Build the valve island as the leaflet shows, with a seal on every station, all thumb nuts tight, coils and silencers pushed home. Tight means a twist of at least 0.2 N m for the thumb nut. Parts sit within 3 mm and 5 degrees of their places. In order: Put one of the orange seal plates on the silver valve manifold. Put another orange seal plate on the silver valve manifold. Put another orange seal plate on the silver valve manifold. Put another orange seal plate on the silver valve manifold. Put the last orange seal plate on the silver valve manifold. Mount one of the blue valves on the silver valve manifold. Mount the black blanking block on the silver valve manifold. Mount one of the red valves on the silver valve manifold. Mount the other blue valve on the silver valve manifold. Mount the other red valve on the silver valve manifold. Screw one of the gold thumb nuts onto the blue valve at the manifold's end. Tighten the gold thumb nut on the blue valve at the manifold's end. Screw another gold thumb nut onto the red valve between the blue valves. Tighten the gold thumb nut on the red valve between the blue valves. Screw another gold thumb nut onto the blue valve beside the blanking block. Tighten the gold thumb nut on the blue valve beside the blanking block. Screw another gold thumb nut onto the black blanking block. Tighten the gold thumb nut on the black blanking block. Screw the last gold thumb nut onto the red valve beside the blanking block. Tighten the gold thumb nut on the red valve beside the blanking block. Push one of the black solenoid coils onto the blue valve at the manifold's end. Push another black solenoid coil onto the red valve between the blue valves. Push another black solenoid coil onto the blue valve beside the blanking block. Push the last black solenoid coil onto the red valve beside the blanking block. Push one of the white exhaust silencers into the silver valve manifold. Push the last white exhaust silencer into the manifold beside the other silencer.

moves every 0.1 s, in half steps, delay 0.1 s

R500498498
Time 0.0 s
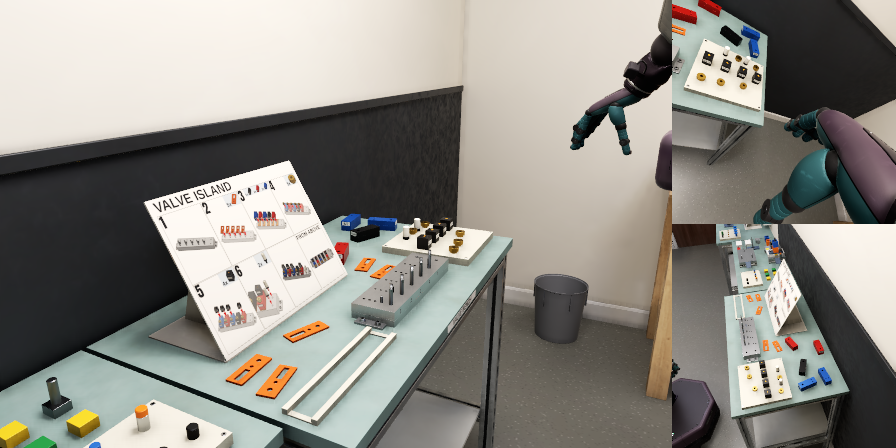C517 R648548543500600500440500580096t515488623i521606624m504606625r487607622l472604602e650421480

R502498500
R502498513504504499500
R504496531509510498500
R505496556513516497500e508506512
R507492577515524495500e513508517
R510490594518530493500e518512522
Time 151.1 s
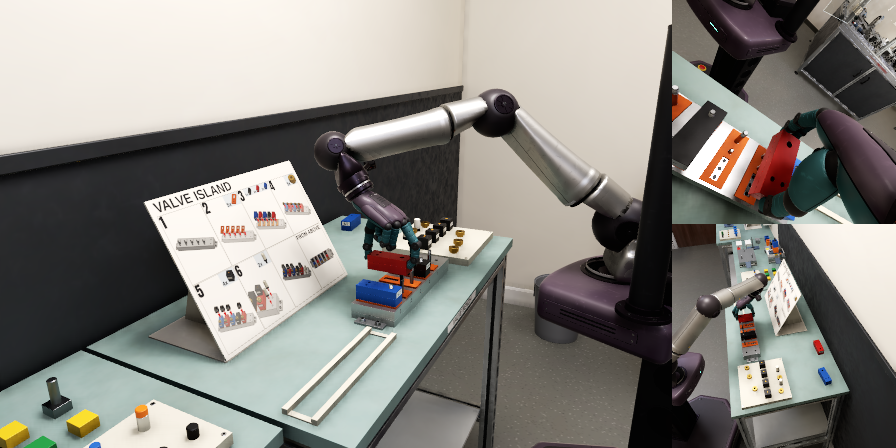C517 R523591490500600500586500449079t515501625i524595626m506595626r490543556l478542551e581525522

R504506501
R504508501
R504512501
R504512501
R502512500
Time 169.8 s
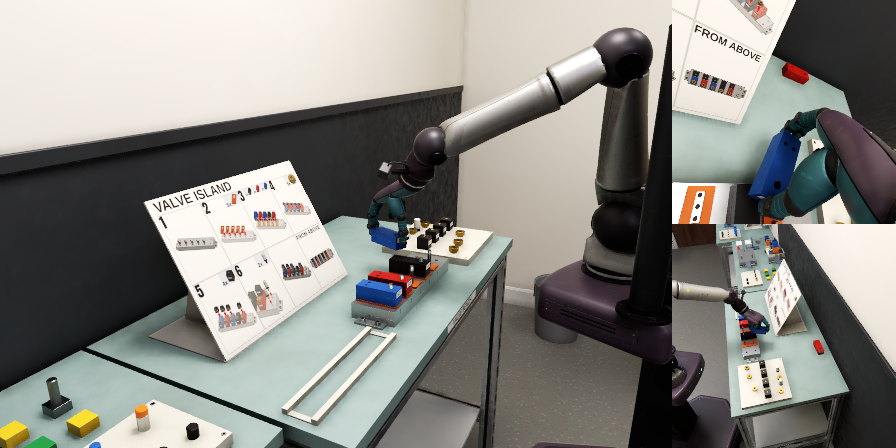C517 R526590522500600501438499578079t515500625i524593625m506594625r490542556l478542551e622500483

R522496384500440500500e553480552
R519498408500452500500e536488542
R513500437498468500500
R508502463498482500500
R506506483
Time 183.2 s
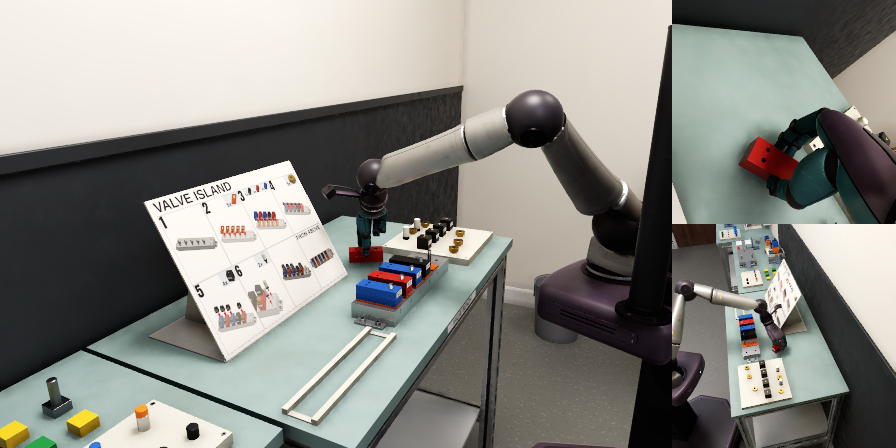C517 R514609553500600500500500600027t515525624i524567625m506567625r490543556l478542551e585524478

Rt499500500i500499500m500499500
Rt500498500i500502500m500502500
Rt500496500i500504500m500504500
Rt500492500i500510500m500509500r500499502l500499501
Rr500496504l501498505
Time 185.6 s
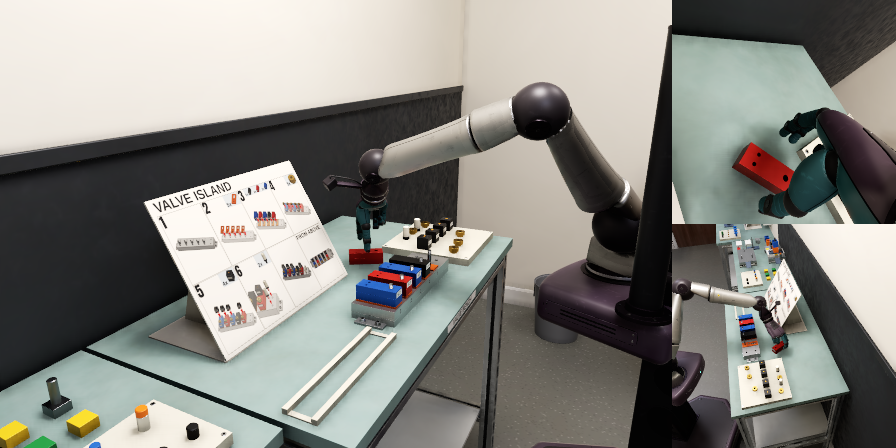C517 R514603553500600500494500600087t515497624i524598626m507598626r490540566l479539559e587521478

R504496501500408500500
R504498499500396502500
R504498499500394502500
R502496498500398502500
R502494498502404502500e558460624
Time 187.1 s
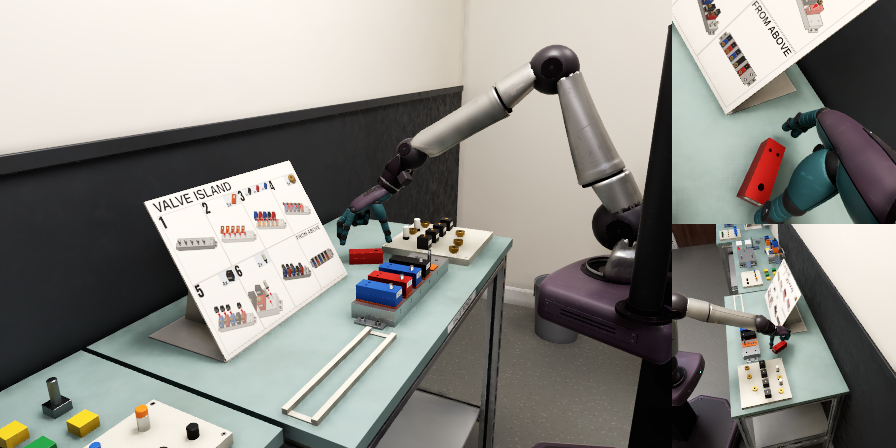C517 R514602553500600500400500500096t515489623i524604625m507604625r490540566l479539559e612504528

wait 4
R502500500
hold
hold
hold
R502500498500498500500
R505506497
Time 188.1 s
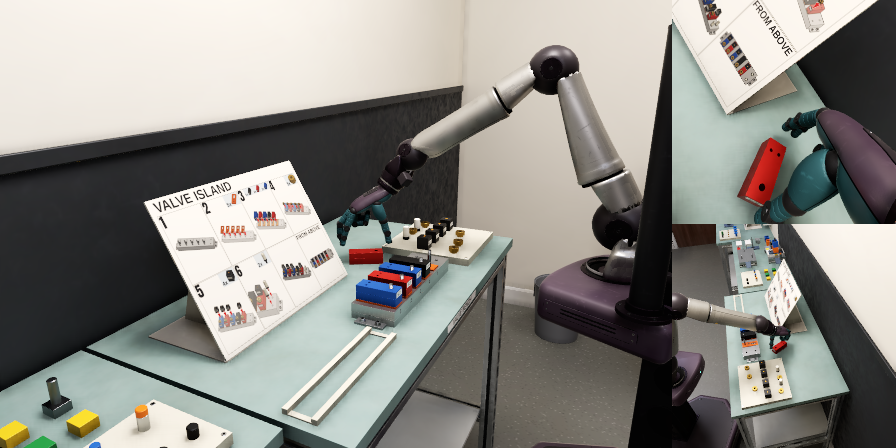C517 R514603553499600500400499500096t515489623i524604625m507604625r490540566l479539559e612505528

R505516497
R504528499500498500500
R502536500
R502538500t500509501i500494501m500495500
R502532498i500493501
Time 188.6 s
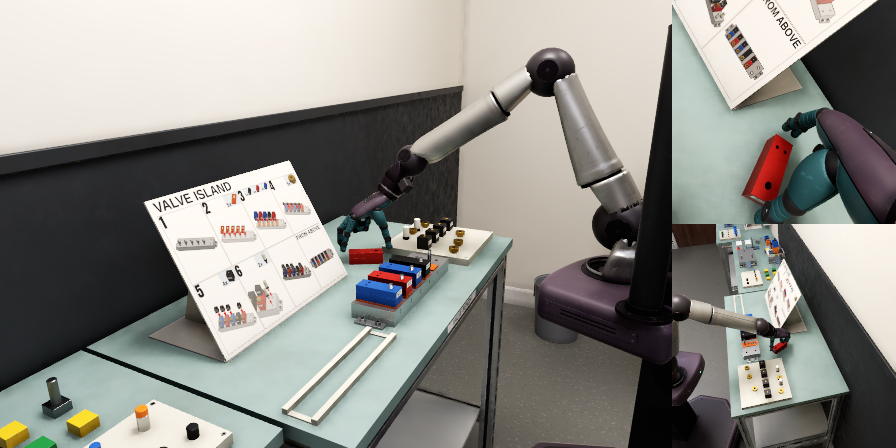C517 R515607553500600500400500499096t515490623i524603625m507604625r490540566l479539559e611506530

R502520498m500495500
R502510498t500505500i500496500m500495500
Rt500505500i500496500m500495500
Rt500501500m500495500
Ri500501500m500499500
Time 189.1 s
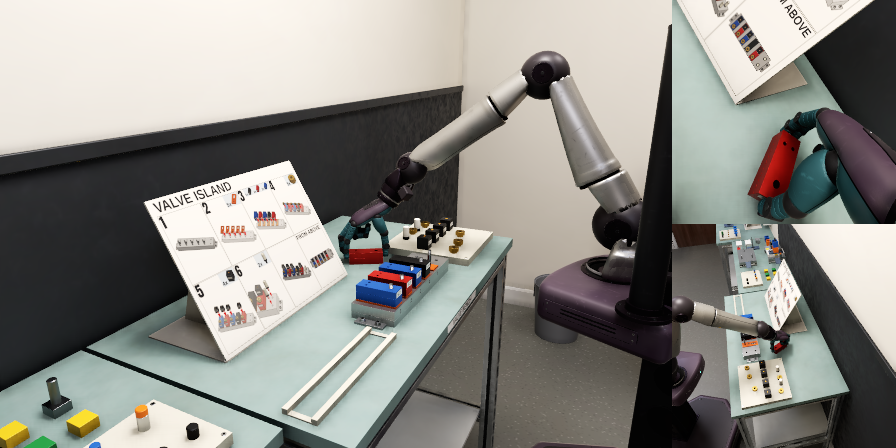C517 R514611553500600500400500499082t515498624i524595625m506595625r490540566l479539559e609507532

Rt500510501i499497500m500497500r500500499
Rt501519501i499493501m500494500r500500497l500501498
Rt501525500i499489501m500490500l501500497
Rt501523500r500500497l501500497
Rm500489500r500500497l501500497
hold
R502496500r500500497l500500498
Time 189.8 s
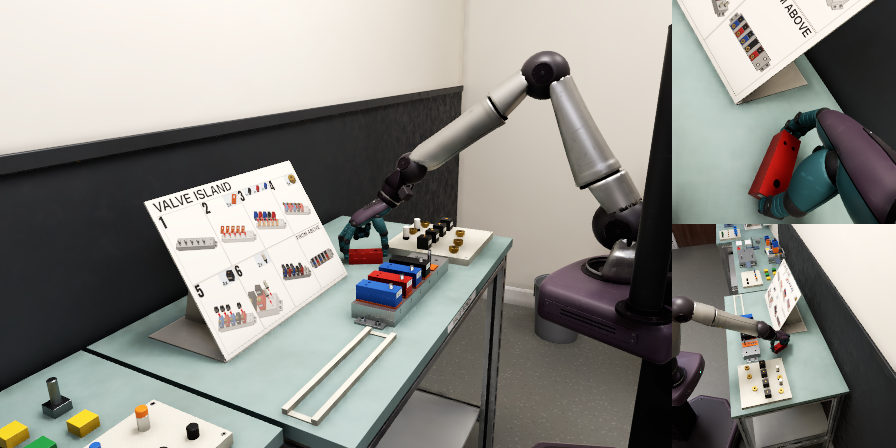C517 R515611553500600500400500499079t515501624i524595625m507595625r491540561l479539555e609507532

R502494500r500500497l500500498
R504482501
R504462499
R509440494500504500500r499501498l500501499
R520422482500510500500
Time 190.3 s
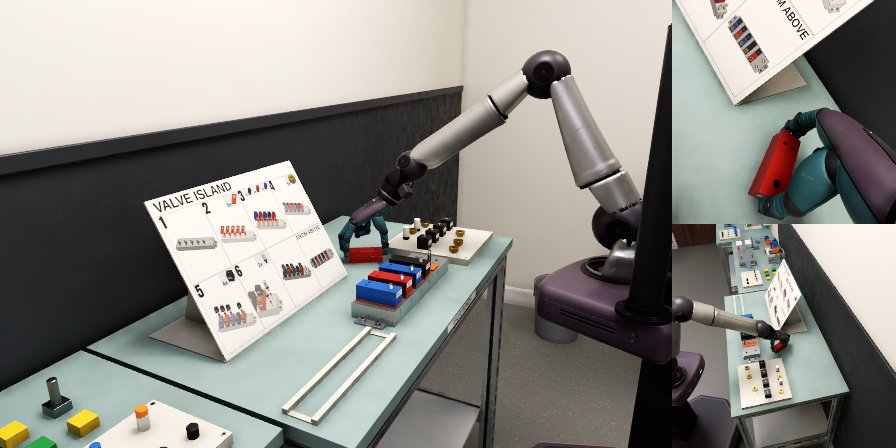C517 R515608553500600500400500499079t515501624i524595625m507595625r491540558l479539553e611506530

R536412464500518500500
R557410442500528500500r500501499l500501499
R576420426500538500500
R589438412500546500500
R594460407500548500500r500502499l500501499
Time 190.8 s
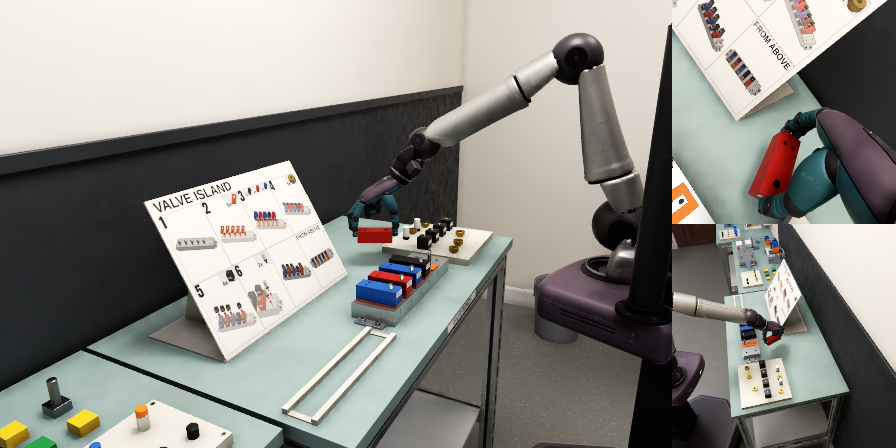C517 R522594545500600500401500512079t515501624i524595625m507595625r490541557l478541552e621498516

R594478407500548500500
R587490416500546500500
R574496429500538500500
R553498448500530500500
R533498468
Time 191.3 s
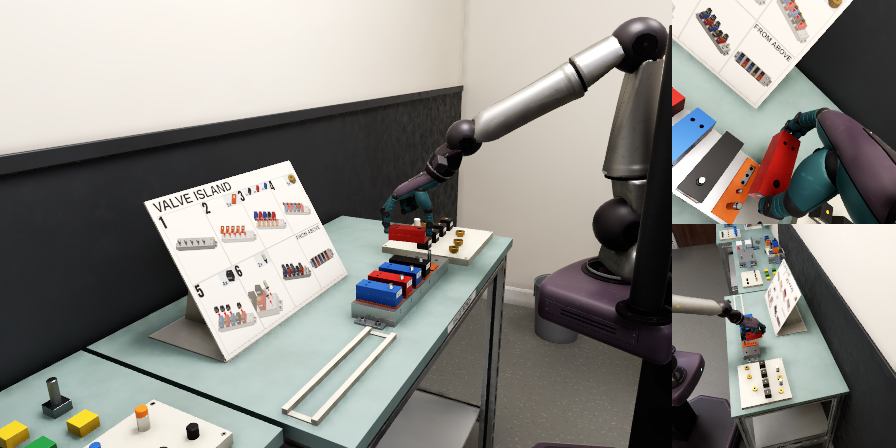C517 R539589527500600500409500542079t515501624i524595626m507595625r490543556l478542551e641494503

R518500483500510500500
R509506494
R505508497
R502508498
R502506500
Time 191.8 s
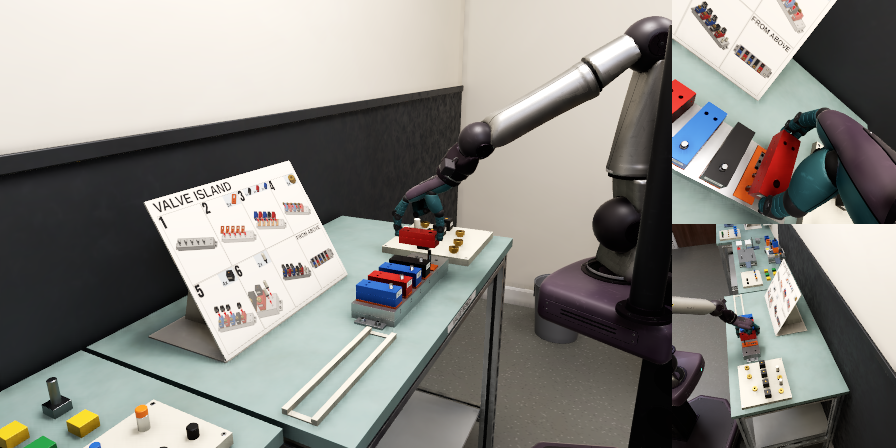C517 R543590523500600500413500550079t515501624i524595625m507595625r490543556l478542551e645494503

hold
hold
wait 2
R502500498
R502502498
R500504498
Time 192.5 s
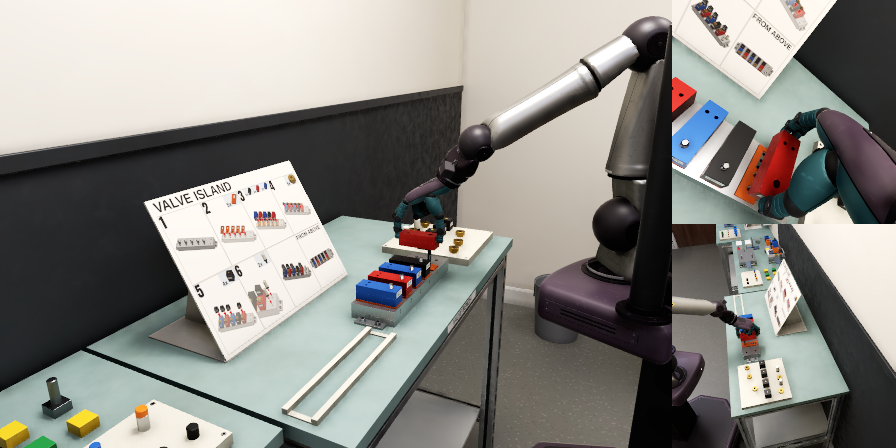C517 R543591523500600500413500550079t515501625i524595625m507595625r490543556l478542551e645494503

R500504500
hold
R502502500
R502504500
R502508500
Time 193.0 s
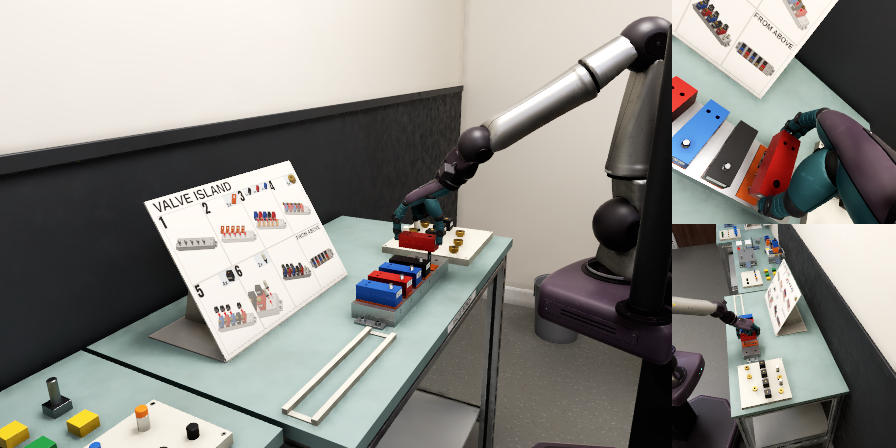C517 R543592523500600500413500550079t515501625i524595625m507595625r490543556l478542551e644494503

R502510500
R502512500
R502512500
R502512500
R502512500
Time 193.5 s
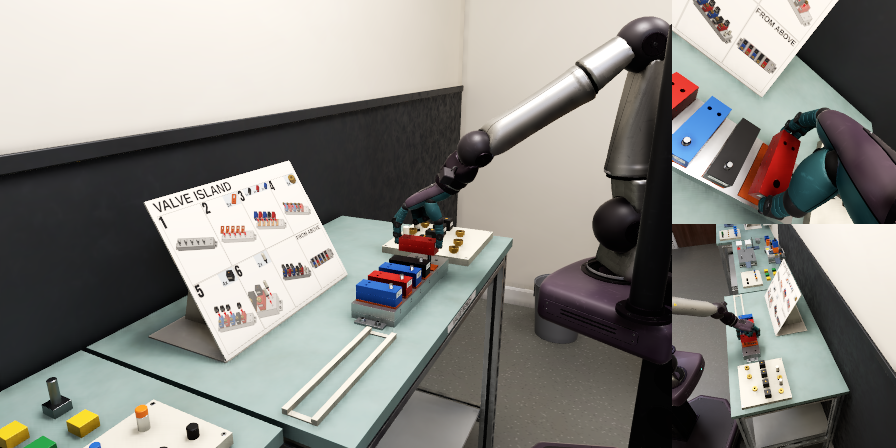C517 R543594523500600500413500550079t515501625i524595625m507595625r490543556l478542551e642494503

R504512501
R502512500
R502512500
R502514498
R502514498
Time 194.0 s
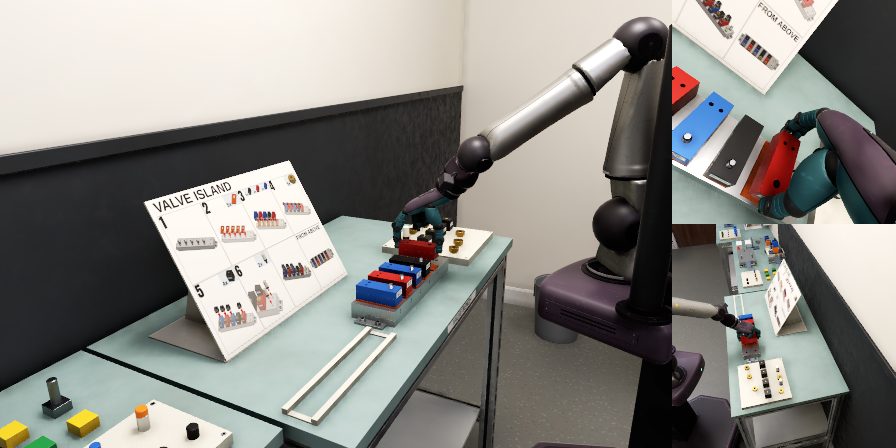C517 R543597523500600500413500550079t515501624i524595625m507595625r490543556l478542551e640494503

R502512500
R502512500
R502512500
R504512501
R502512500
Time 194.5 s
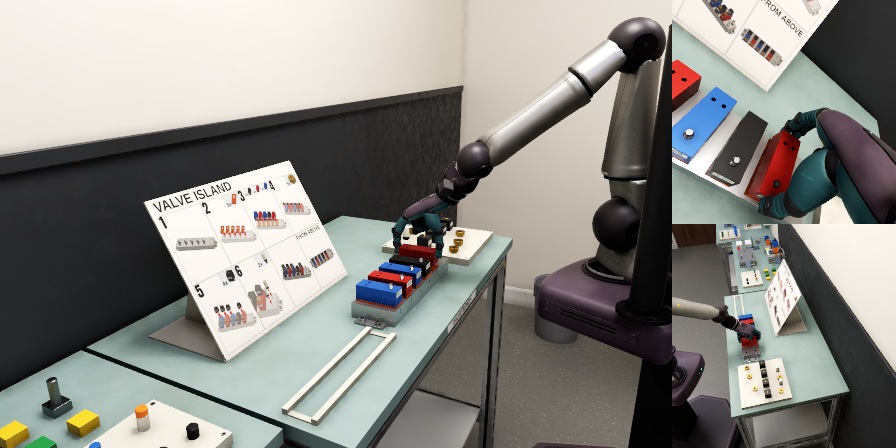C517 R543600523500600500413500550079t515501624i524595626m507595625r490543556l478542551e638494503

R502512500t500522499i500489501m499489499
R502510500
hold
hold
hold
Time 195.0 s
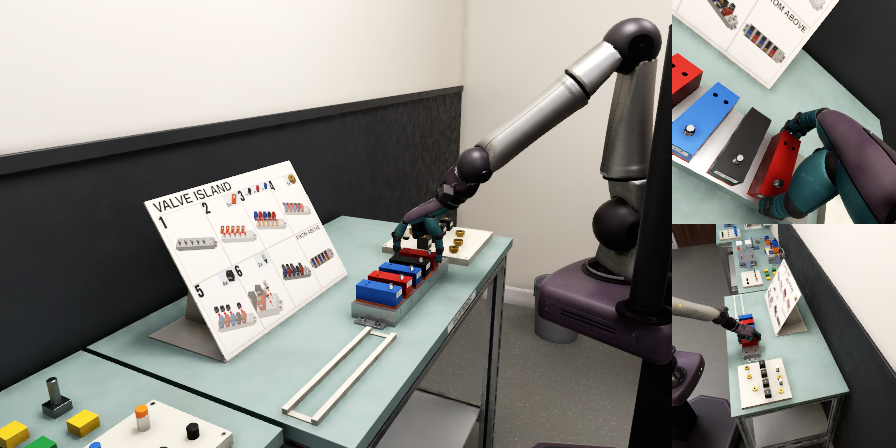C517 R543602523500600500413500550079t514501624i524595626m506595625r490543556l478542551e637494503

R502500500500500498500t500517500i500491501m500491500
Rt500507500i500497500m500497500
Rt500499500i500501500m500501500
Rt500497500i500503500m500503500
Rt500495500i500505500m500505500
Rt500492500i500506500m500507500r500499502l500499501
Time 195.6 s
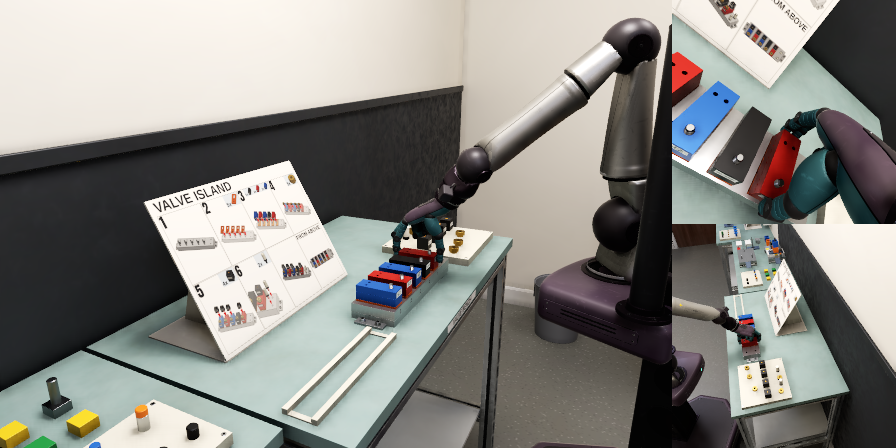C517 R543602523500600500413500550084t514498624i524598625m506597625r490543556l478542551e636495503

Rt501494500i500502500m500503500r500498506l501498505
Rt501498500r500499505l500498504
Rr500499503l501498504
Rr500498504l500499505
Rl501500504
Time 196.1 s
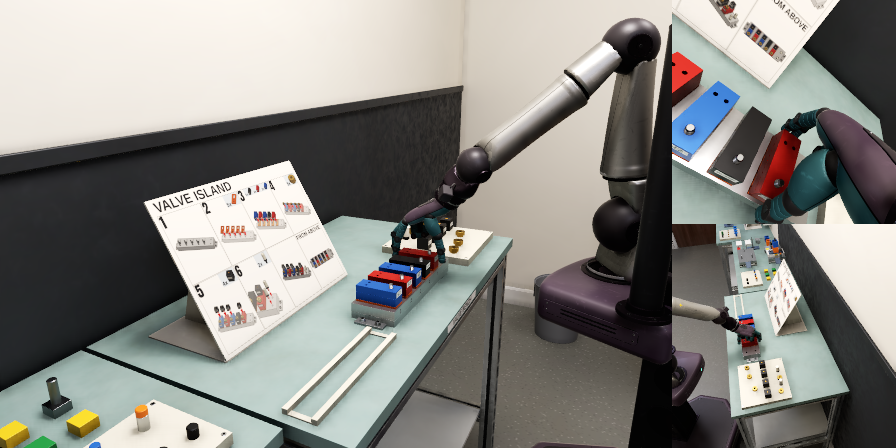C517 R543602523500600500413500550093t515493624i524600625m506601625r490541561l478539556e636495503

R502494500
R502488500r500500502
R502472498l500500501
R504456499r500501501
R504442501
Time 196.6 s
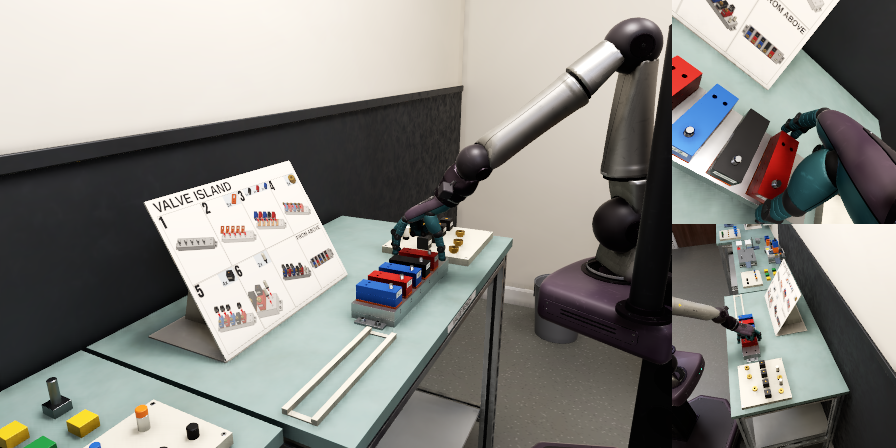C517 R543600523500600500413500550093t515493624i524600625m506601625r490539565l479539559e637494503

R504438501
R502448500
R502464500
R502482500
hold
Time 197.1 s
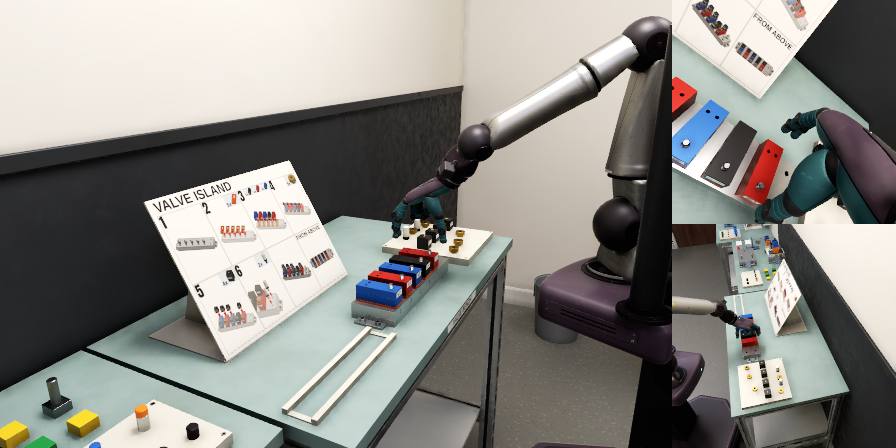C517 R543590523500600500413500550093t515493624i524600625m506601625r490540566l479539560e645494503

R502496500
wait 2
Ri499501500m500499500
Rt500499500i497502500m499488500
Rt500497499i495503499m498459485
Rt500496499i493503498m499449466
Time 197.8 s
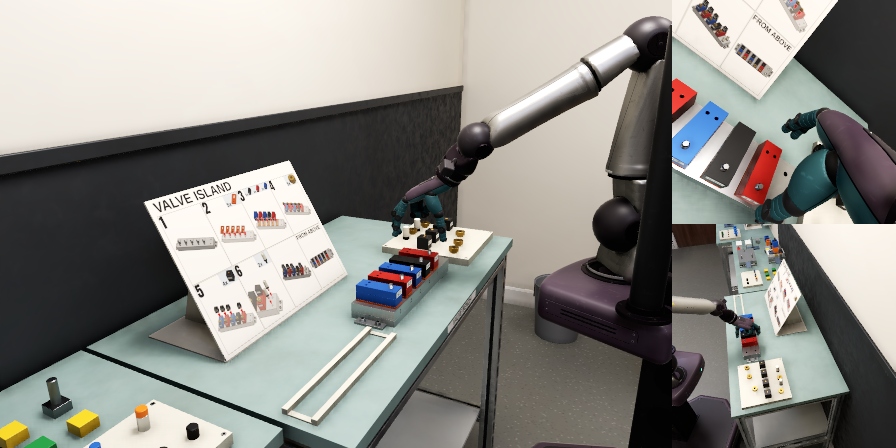C517 R543590523500600500413500550092t515493624i523602625m506598625r490540566l479539560e645494503

Rt500496499i494502499m501459454
Rm501481467
Rm501495485
Rm500498493
Rm500500496
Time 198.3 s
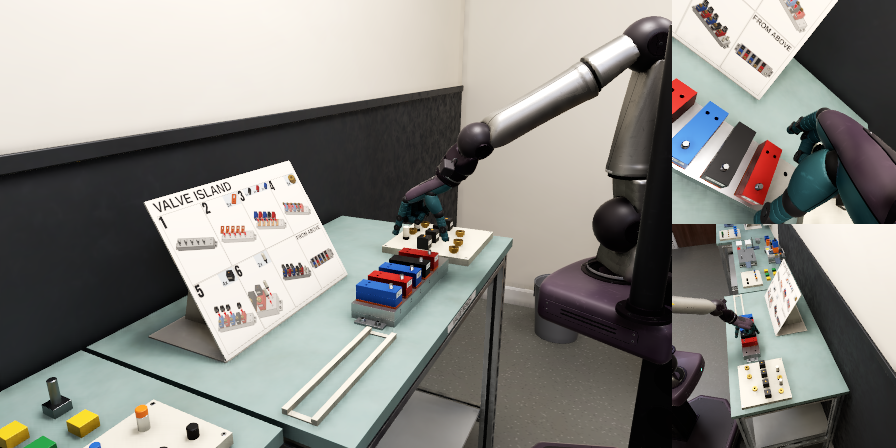C517 R543590523500600500413500550071t515488623i515605624m506544579r490540566l479539560e645494503

hold
B492497500
B478492500
B463487500
B453484499
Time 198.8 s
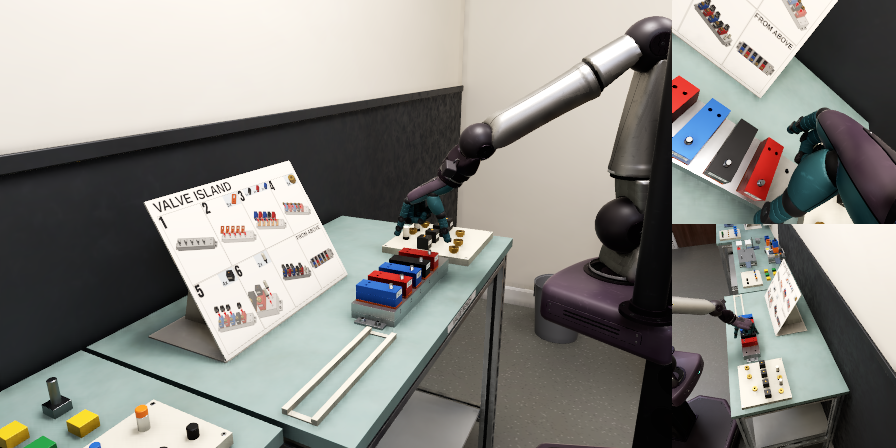C517 R546590522501600500413501550071t515488623i515605624m506544575r490540566l479539560e648494501

B451483499
B457484500
B469489500
B485495500
hold
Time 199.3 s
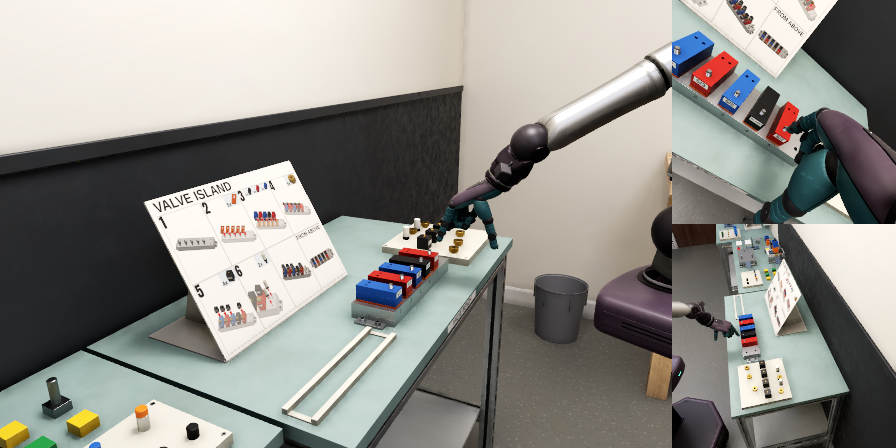C517 R567589508500600500413500550071t515488623i515605624m506544575r490540566l479539560e668494488

hold
hold
hold
hold
hold
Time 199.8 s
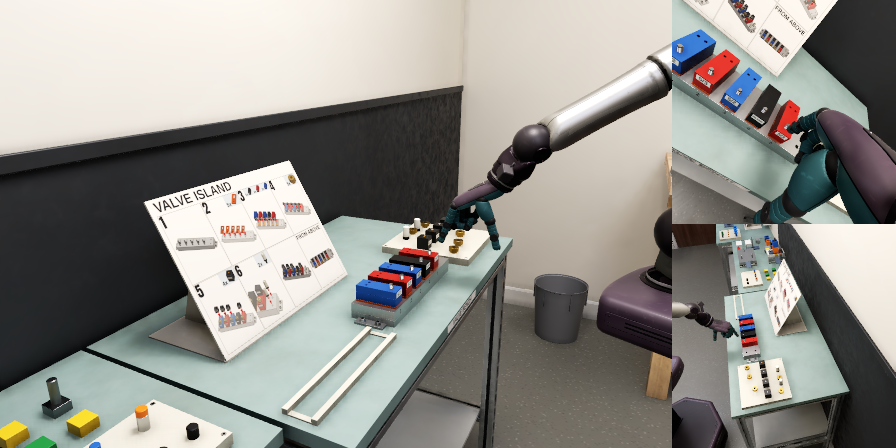C517 R566590508500600500413500550071t515488623i515605624m506544575r490540566l479539560e668494488

hold
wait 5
R503500507500498500500
R504504519500496500500t500510501i500495501
R505512548500490500500t500517501i500488501
R507520577500484500500t500516501i500488501
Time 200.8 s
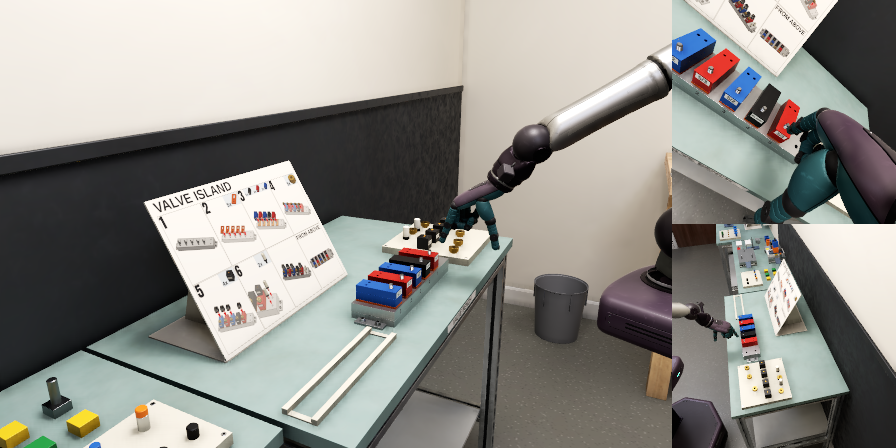C517 R567590510501600500412501548059t515497624i515599626m506544575r490540566l479539560e668494487

R508526600500478500500t500514500i500491499
R510528612500476502500t500514500i500490499
R509528618500474502500t500514500i500488500
R509530624502474502500t500511500i500487500e449506549
R509530626502472502500t500503500i500489500e450510565
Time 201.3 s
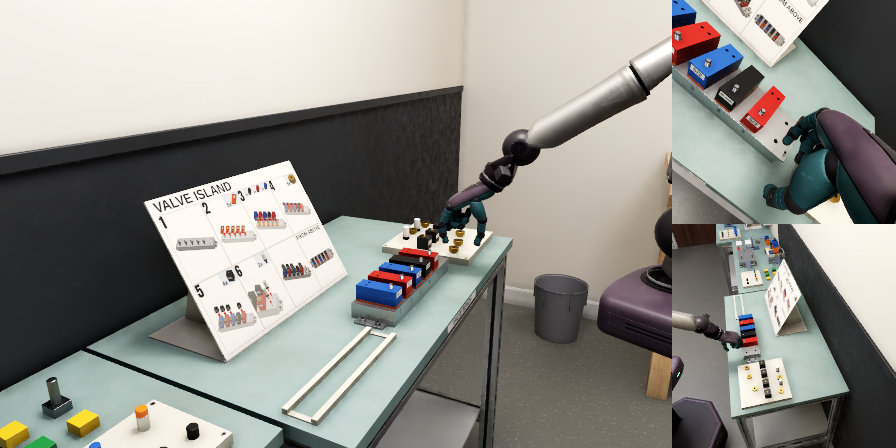C517 R568596528501600499406501535031t515517624i515582625m506544575r490540566l479539560e662494489

R509530624502472502500t500501500i500495500
R511528617502474502500t500501500i500496500
R509520587500480502500t500499500i500498500
R507512557500486502500t500507499i500491499m500500498r500500499l500500499
R505506527t501503500i500497500m500500499r499500500
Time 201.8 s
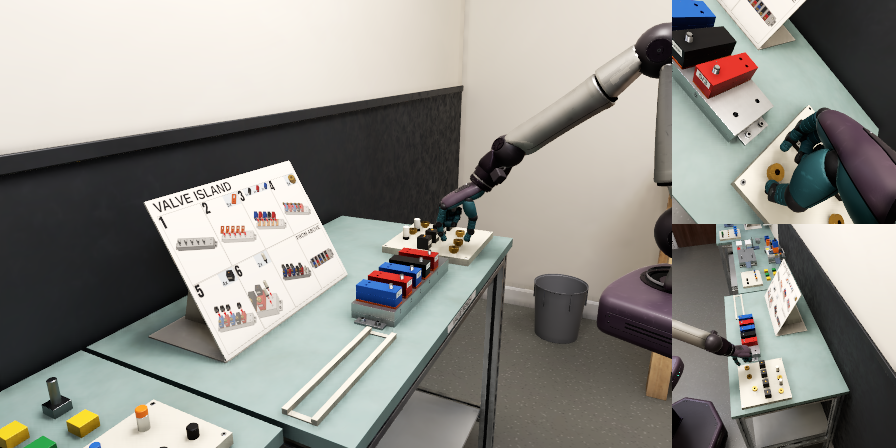C517 R569601551501600500402501518023t515520624i516572625m506544574r490540565l479539560e652497504

Rt501511498i501490498m500500498r500500498l500500498
Rt500498501i499504501m500500501r500500501l500500501
hold
Ri499506501
hold
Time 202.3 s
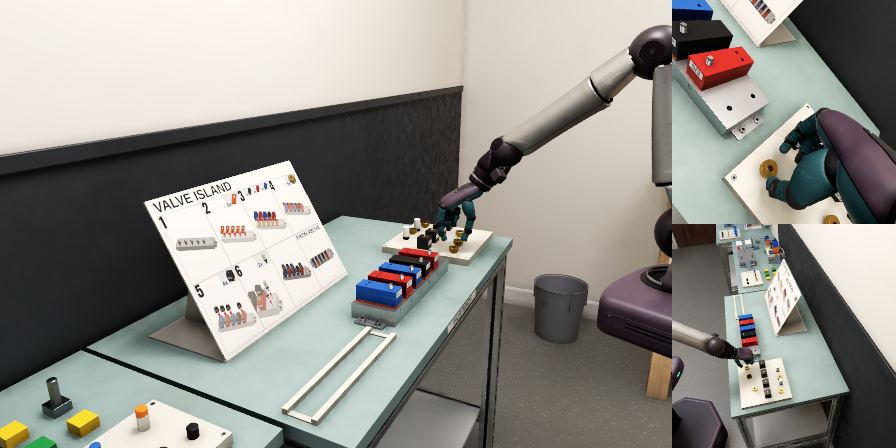C517 R569602553500600500401500517020t515522625i515572626m506544574r490540566l478539560e651498506

R502500500
R504502501
R504510501502500502500
R504520501
R502528500
R502534498500500500500
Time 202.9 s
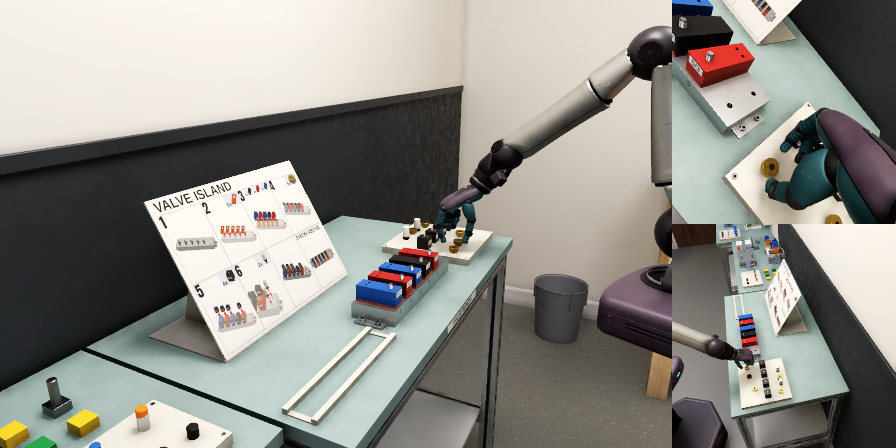C517 R570604553500600500401500517022t515521625i515573625m506544574r490540566l478539560e651498507

R502530498t500507500i500495500
R502522498
R502512500t500507500i500495500
Rt500506500i500495500
Rt500505500i500495500
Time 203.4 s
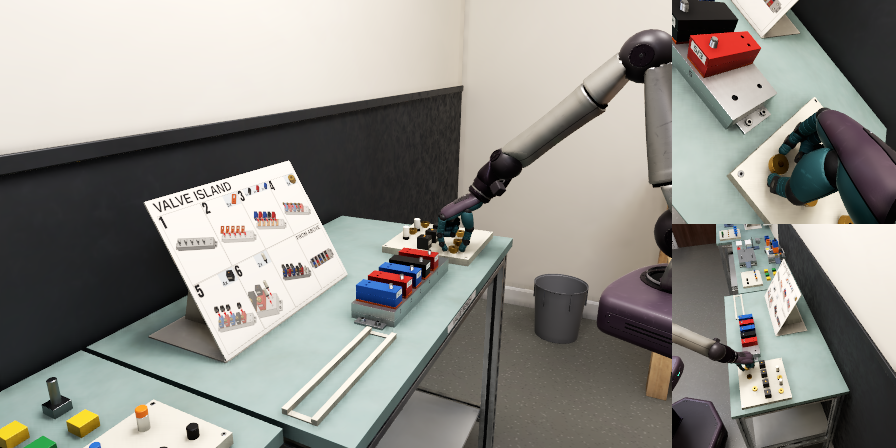C517 R570609553500600500401500517012t515528625i515567626m506544574r490540566l478539560e649499510

R502500498t500503500i500494500
Rt500504499i500496499l501500499
Rt501509497i501491497m500500498r500500498l501500498
Rt501514495i502487495m500500497r500500497l501500497
hold
Rt501514496m500500497r500500497l501500497
